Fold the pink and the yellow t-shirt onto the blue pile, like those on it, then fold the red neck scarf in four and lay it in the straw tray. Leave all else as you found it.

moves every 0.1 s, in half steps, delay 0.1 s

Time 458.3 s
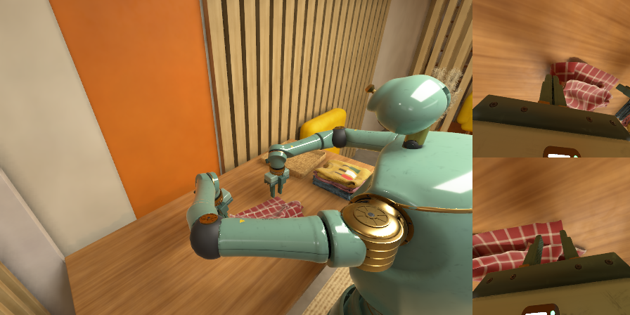C530 R537675452501600506579496561034e607609469 L478667412520596520572472563002e483597331

hold
hold
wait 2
R500522500
R498536501500498500504
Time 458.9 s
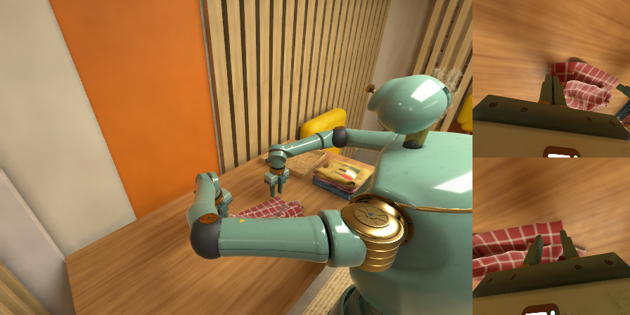C530 R537676452501600506579496561034e607609469 L478667412520596520572472563002e483597331

R496538501
R497534500500498500500
R499530498
R502528499
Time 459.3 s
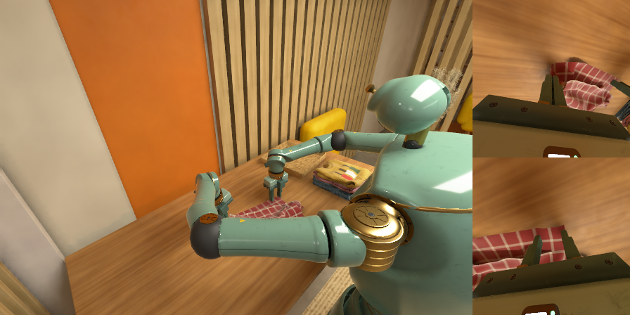C530 R536682452501600506578495562038e606613468 L478667412520596520572472563002e483597331

R502524499 L500508500
R501520502500500500503
R501518502500500500497
hold
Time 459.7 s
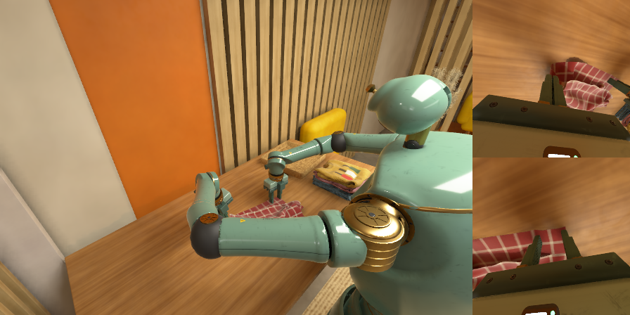C530 R536683452501600506578496562039e606614467 L478666412520596520572472563002e483597331

hold
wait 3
R500518500500500500494
R500518500500500500490
hold
